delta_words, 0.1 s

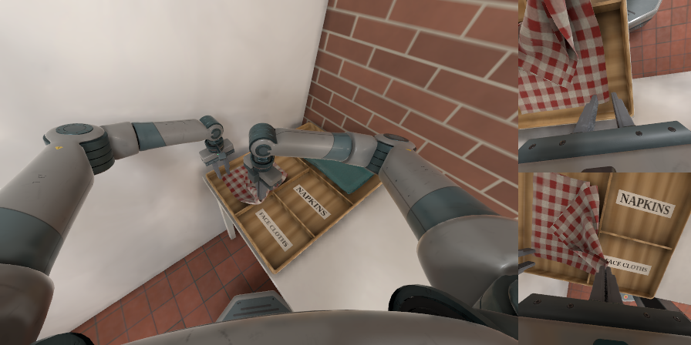R 9 582 369, 0 100 -1, 66 0 -75, 2. L -162 666 534, 3 100 2, -81 4 -59, 33. Base. Head -7 51. Camera 1520, 0 78 63, 100 0 0

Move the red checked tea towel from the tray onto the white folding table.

R right 0 tipaway 0 close 2 L down 5 open 3 B500500500
